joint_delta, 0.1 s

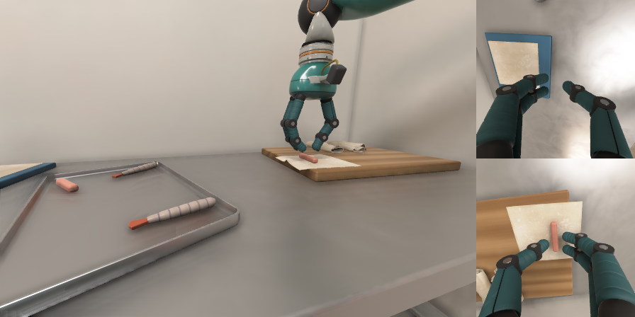R joints 131 83 -102 106 107 -79 -35, 501 -282 907, 0 1 -100, 15 99 1, 20, tips 0 -19 146, 12 18 147, -12 18 147. L joints 116 92 -79 113 97 -81 48, 507 308 936, 19 0 -98, -98 1 -19, 21, tips 0 20 145, 12 -19 146, -12 -18 147. Torso joints 379. Base. Head -18 12. Camera 183 -29 956, 93 -30 -21, -31 -95 0

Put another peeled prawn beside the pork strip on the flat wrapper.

R510503507505506487516501t500500500i500500500m500500500 L500500500500500500500501t500500500i500500500m500500500 B500500500
